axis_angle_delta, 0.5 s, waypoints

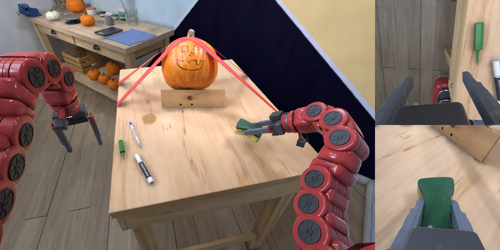R 662 -368 978, 62 46 -64, 60 -80 1, 39. L 670 208 1013, 0 0 -100, 16 -99 0, 80. Camera 166 -19 1487, 73 -16 -66, -21 -98 0

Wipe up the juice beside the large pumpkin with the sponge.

right position: 6.9 11.6 -0.4; rotation: -0.01 0.08 -1.00 8.1; gripper: 3.8
left position: 0.1 -0.1 0.0; rotation: -0.30 0.28 -0.91 0.1
